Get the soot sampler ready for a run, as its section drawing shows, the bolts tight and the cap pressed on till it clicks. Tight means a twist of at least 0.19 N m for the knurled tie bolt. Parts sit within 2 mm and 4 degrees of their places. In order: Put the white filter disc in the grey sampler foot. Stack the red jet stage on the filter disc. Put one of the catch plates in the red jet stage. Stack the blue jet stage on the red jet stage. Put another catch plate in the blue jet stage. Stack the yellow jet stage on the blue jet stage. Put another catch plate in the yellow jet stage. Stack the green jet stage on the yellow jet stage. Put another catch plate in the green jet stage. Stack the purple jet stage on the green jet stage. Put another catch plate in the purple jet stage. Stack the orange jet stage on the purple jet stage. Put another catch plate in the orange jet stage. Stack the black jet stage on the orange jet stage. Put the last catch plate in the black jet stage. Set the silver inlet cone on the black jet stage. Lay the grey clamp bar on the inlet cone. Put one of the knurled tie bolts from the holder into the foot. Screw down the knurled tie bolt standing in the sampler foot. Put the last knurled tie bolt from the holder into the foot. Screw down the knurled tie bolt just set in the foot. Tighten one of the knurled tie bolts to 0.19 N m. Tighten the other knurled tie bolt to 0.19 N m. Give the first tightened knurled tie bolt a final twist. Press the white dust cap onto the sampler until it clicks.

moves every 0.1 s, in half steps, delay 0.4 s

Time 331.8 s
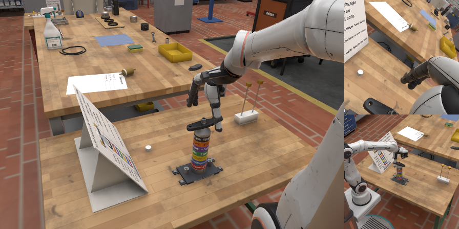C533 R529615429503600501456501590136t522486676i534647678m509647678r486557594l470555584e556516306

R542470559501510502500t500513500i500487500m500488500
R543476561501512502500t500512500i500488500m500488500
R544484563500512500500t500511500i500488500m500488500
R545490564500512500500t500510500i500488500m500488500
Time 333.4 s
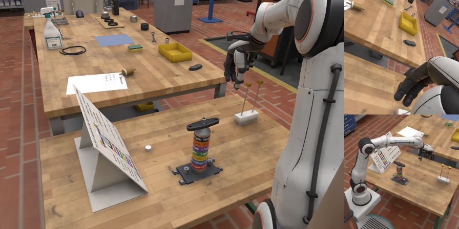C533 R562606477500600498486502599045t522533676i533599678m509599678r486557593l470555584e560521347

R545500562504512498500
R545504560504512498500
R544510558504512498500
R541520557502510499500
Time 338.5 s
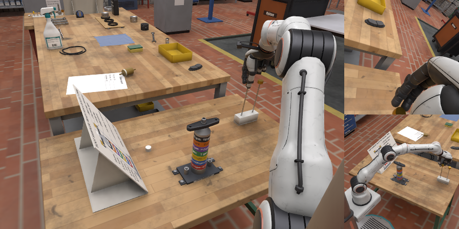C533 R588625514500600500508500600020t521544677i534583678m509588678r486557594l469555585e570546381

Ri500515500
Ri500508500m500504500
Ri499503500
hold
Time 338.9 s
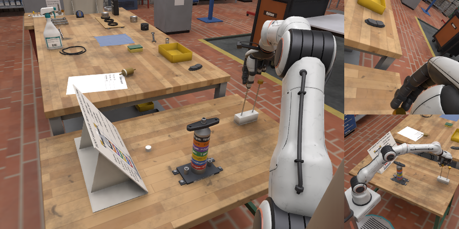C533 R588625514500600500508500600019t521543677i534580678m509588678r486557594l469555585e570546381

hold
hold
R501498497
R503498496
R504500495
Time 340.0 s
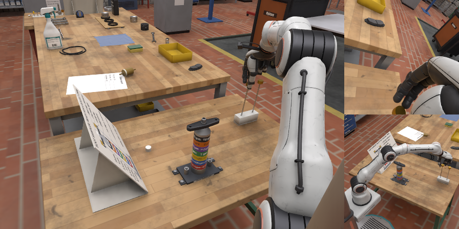C533 R588625513500600500508500600033t521540677i533594678m509594678r486557594l469555585e570546381

Rt500506500i500495500m500495500
Rm500495500
Rt500505500i500495500m500495500
Rt500504500i500495500m500495500
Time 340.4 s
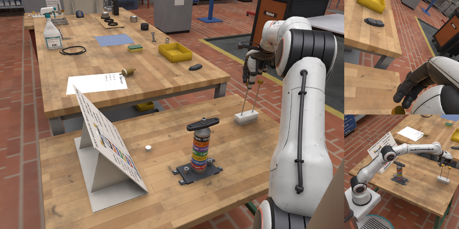C533 R588625513500600500508500600033t521540677i533594678m509594678r486557594l469555585e570546381

Rt500501500i500495500m500498500
Rt500499500i500495500m500500499
Ri500495500
Rt500503499i500499499m500498499
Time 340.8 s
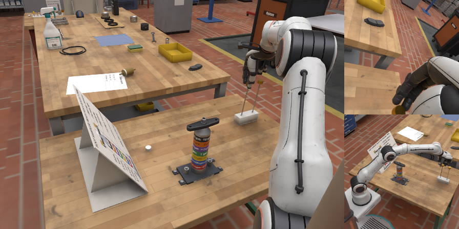C533 R588625513500600500508500600021t521545677i533588678m509588678r486557594l469555585e570546381

Rt501511498i500498499m500495499r500500498l501500498
Rt501514496i499497498m500494498r500500496l501501496
Rt501515496i499495499m500493498r500500496
R501494497t501516496i499493498m500491497r500500496l501501496
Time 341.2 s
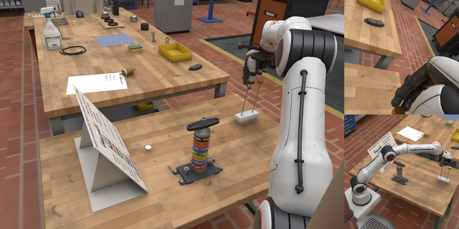C533 R588625513500600500508500600020t521544677i534583678m509588678r486557594l469555585e570546381

R501490497t501515496r500500496l501501496
R501486497r500500496
R499482498t501515495m499491496r500501496l500501497
R499476498r500501496l500500497
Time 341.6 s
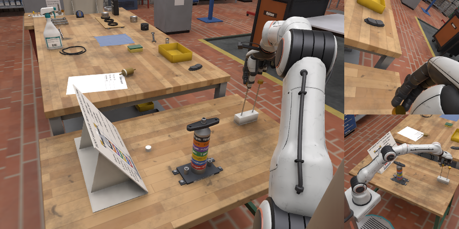C533 R588625513500600500508500600016t521547676i534583678m509587678r486557590l470556581e570546381

R500468496t501516495m499490496r500501496l500501497
R500464496t502518494i498492497r500501496l500501497
R498468496t502520493i498491497m500488495l500501497
R499470498t502522493r499502498l500501498
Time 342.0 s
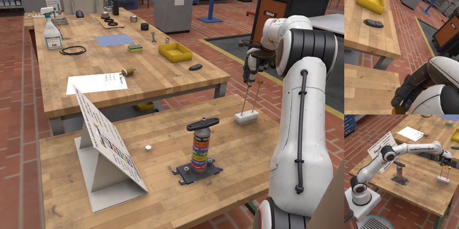C533 R589622513500600500508500600016t522548677i534582678m509587678r486558585l470558577e570546381

R501468497t502521493
R501468497m499488495r499502499
R500470496
R501472497
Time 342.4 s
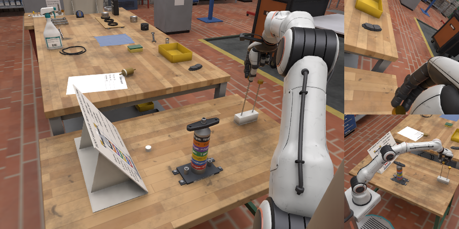C533 R589616513500600500508500600015t522548676i534582678m509587678r486558581l469559573e570545380

R501478497
hold
R498496496
hold
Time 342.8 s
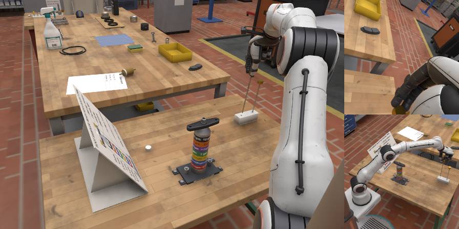C533 R589610513500600500508500600015t522548676i534582678m509587678r485560580l469559572e570544380

hold
R497492495
R496488493
R491480487500498500500
R484476484500496500500
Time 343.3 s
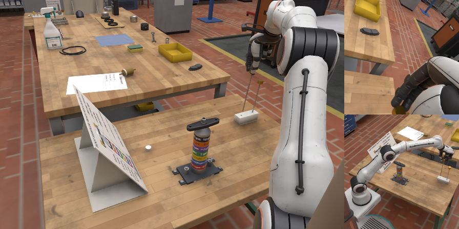C533 R589608513500600500508500600015t522548676i534582678m509587678r485560580l469559572e570544380

R479464479500494500500
R474456473499492498500
R471450468500492500500
R467444466500492500500
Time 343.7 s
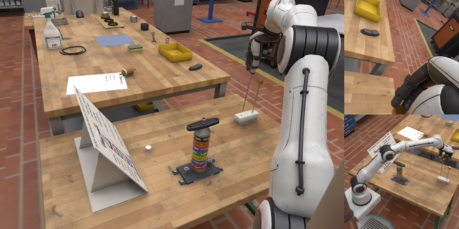C533 R588607512500600500508500600015t522548676i534582678m509587678r485560580l469559572e570543378

R469444465500492500500
R465446462498490501500
R463450459498490501500
R462452457498490501500
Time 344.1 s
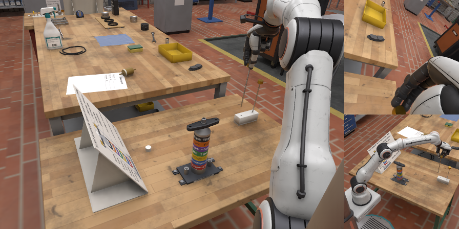C533 R583598507500600500502500600015t522548676i534582678m509587678r485560580l469559572e567538373

R461454455498488501500m499487494r500501499
R461456453498488501500
R460460452498488501500
R460462452498490501500
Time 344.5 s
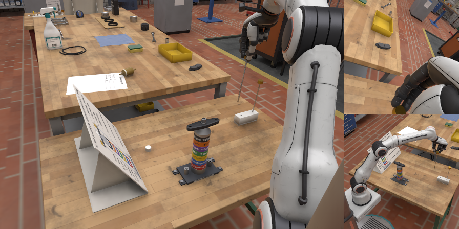C533 R576587499501600500496500600015t522548676i534582678m509587678r485560580l469559572e565531366

R458464448498488501500
R457466446498488501500
R458468448498488501500
R458468448498488501500
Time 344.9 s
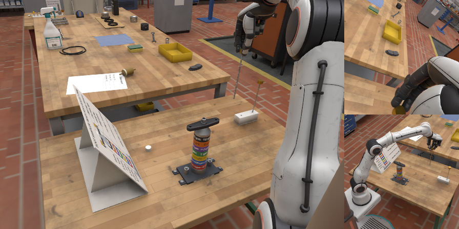C533 R567578490501600500487500599015t522548676i534582678m508586678r486561580l469559572e562526357

R459466447498488501500
R459466447498490501500
R459466447498488501500
R459468450498488501500
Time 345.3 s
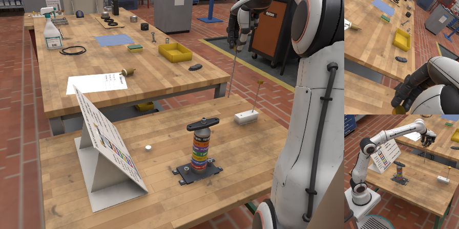C533 R558571479500600500479500598015t522548676i534582678m508586678r486561580l469559572e559521347

R458470448498488501500
R459472447500488500500
R458478445500488500500t501520494
R459482443498488501500
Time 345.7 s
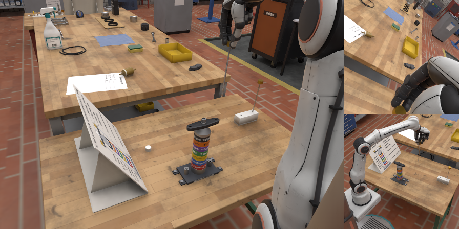C533 R549565468500600501471500596015t522548676i534582678m508586678r486561580l469559572e557518337

R459486443498488501500
R461488442500488500500
R461492442500488500500
R462494439498486501500
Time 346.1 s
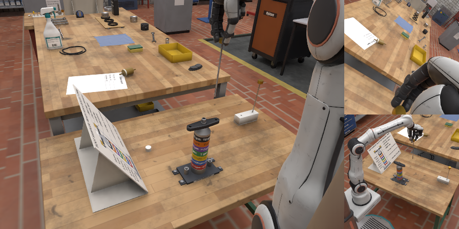C533 R540559457501600501462499593015t522548676i534582678m508586678r486561580l469559572e556516327

R461498437498486501500
R462502439500488500500
R463506441500488500500
R465508444500488500500
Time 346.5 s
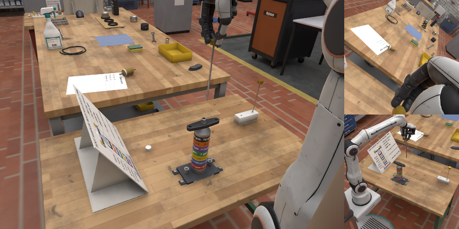C533 R531557444501600502454499589015t522548676i534582678m508586678r486561580l469559572e555516317

R468514449498490501500
R475522459498492501500
R486528475
R494528489
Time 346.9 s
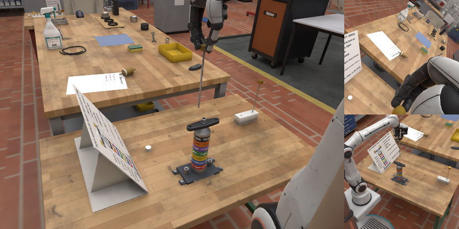C533 R523558431501600503446498584015t522548676i534582678m508586677r486561580l469559572e557516306

R498522496
R501514497
hold
hold
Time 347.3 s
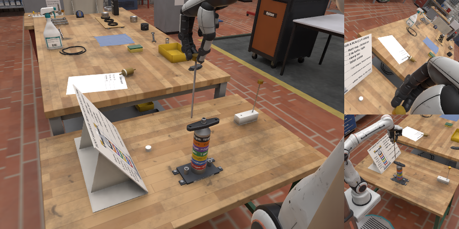C533 R517562422501600503441498581015t522548676i534582678m508586677r486561580l469559572e559517298

hold
hold
hold
R503500501
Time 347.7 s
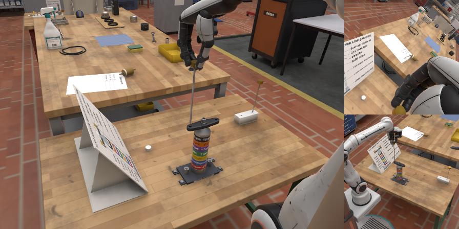C533 R517566422501600503441499581015t522548676i534582678m508586677r486561580l469559572e559518298

hold
R503500501
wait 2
R500500500
R500502500
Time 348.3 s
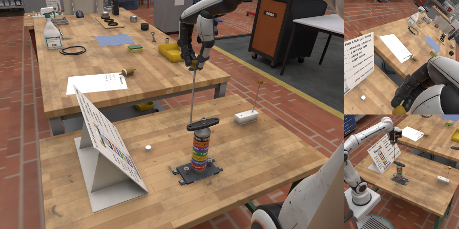C533 R517566422501600503441499581015t522548676i534582678m508586677r486561580l469559572e559518298

Rt500520494m500487494
R502502499
R502502499
R502504499497500499500
hold
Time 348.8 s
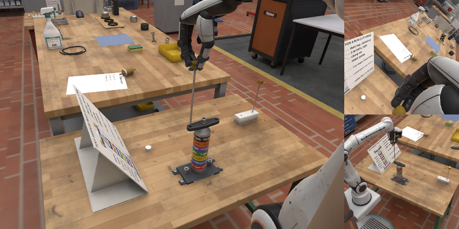C533 R517567422501600502441499581015t522548676i534582678m508586677r486561580l469559572e559518298

R500502500
hold
hold
hold
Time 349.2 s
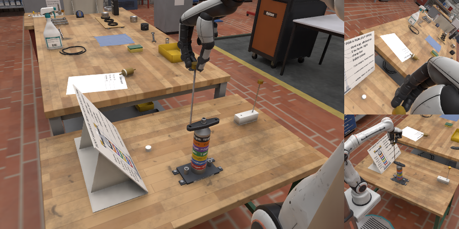C533 R517568422501600501441500581015t521548677i534581678m509586677r486561580l469559572e559518298

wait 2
R503500501498500501500
hold
R501502502
R500504500
R502504499
R502504499
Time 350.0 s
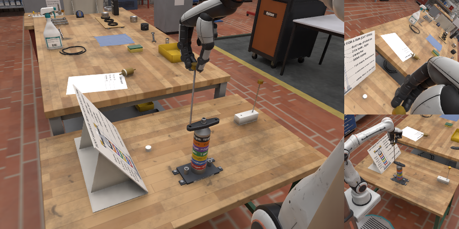C533 R517568422501600501441500581015t521548677i534581678m509586677r486561580l469559572e558517299

R502504499
R502504499
R502504499
R500504500
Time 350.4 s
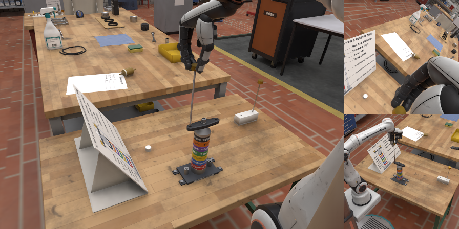C533 R517569422501600500441500581015t521548677i534581678m509586677r486561580l469559572e558517299

R500504500
R500504500
R502504499
R502504499
